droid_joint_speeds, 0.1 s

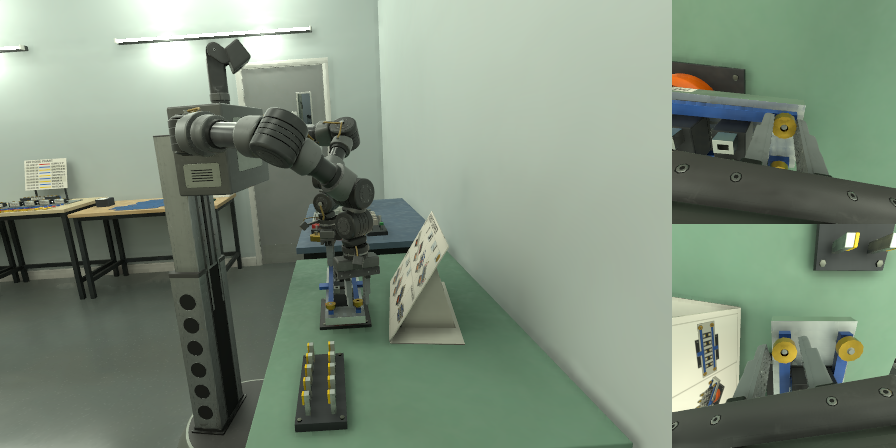R joints 89 37 -127 90 -53 -1 -150, 521 -335 118, 0 0 -100, -92 -39 0, 34. L joints 88 -10 -126 99 -55 -7 -160, 391 -13 118, 0 0 -100, -5 100 0, 24. Torso joints 883. Base. Camera 645 -1278 552, -17 96 -23, 98 16 -6

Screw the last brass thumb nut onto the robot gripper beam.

[-0.01, 0.00, -0.01, -0.03, 0.01, 0.01, -0.05, 1.00, 0.00, -0.01, 0.00, 0.00, 0.00, 0.00, -0.03, 0.65, 0.000, 0.000, 0.000, 0.00]
